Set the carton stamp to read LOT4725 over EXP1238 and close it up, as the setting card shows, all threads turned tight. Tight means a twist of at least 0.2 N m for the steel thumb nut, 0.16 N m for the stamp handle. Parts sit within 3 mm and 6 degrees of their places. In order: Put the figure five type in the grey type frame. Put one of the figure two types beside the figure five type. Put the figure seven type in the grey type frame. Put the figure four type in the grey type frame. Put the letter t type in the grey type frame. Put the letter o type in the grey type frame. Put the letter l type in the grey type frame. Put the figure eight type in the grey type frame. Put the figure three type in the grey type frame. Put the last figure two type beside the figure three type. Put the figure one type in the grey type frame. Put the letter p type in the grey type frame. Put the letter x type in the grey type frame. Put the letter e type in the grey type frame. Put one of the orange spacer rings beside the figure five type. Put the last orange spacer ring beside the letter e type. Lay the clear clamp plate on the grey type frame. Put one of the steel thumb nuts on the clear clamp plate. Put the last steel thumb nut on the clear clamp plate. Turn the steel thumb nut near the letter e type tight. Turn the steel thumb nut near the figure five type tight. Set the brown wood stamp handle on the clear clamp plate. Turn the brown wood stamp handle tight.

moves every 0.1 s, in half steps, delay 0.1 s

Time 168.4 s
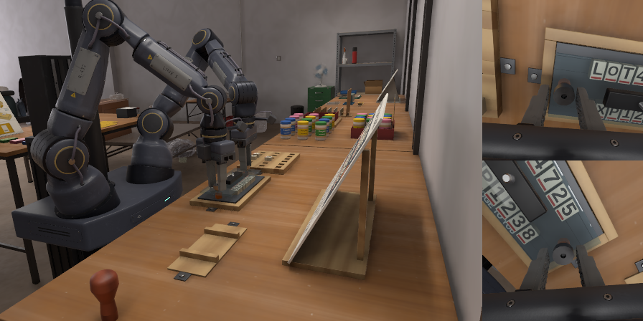C515 R480579475500600500565500424033e418473481 L500579521500600500467500406033e469483582

R498498500500412500500 L498498498500412500500
R498498498500394500500 L498498498500394500500
R500498498502388500500 L498498498500388500500
R498500498502390500500 L498498500500390500500
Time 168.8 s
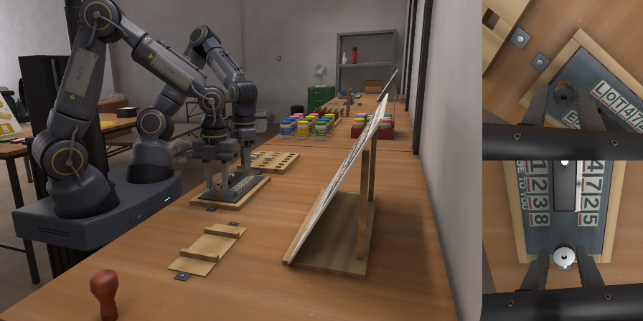C515 R480580475499600500598500480033e419472474 L500579521500600500531500405033e467480580

R498500500500392498500 L498498500502392500500
R498498500500390498500 L498498500502388500500
R498498500500390500500 L498498500500390500500
R498498500500390500500 L498500500500388500500
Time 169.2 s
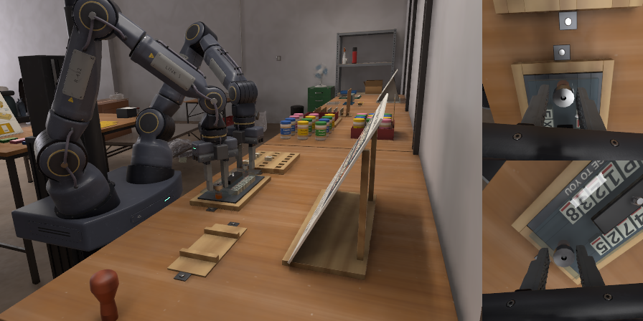C515 R480580475500600500581500558033e420472464 L500579521500600500591500459033e465478576

R498498500500390500500 L498500500500390500500
R498500498500390500500 L498498498500390500500
R498500500500392500500 L498498500500392500500
R498498500500390500500 L498498500500390500500
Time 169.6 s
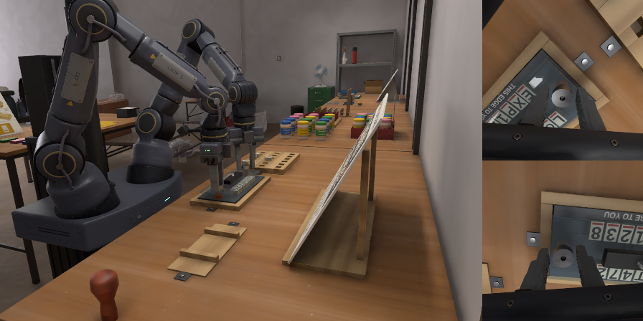C515 R480580475500600500512500599033e421473456 L500579521500600500592500540033e462476573

R498498500500388500500 L498498500500388500500
R498498500500390500500 L498498498500388500500e495498490
R498498498500390500500 L498498500500390500500
R498500498500392500500 L498500500500392500500
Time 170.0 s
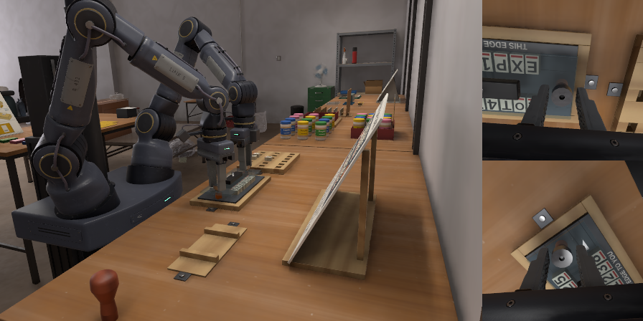C515 R480579475500600500434500575033e422474449 L500579521500600500532500595033e460474570

R498500500500388500500 L498498500500388500500
R498500500500392500500 L498498500500392500500
R498498500500392500500 L498498500500392500500
R498498500500390500500 L498500500500390500500
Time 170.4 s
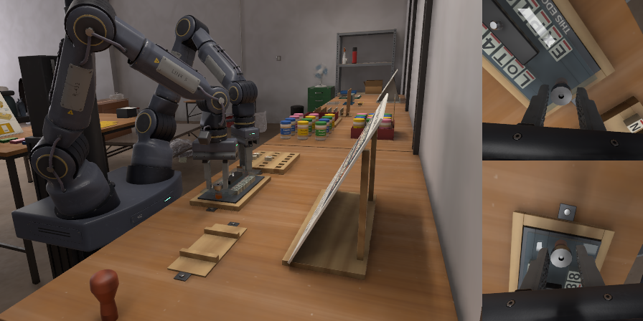C515 R480580475499600500400499501033e424477442 L500579521500600500450500587033e458473568

R498500500500390500500 L498500500500390500500
R498500500500390500500 L498498500500390500500
R498500500502390500500 L498498500500390500500
R498498500502390500500 L498498500500390500500
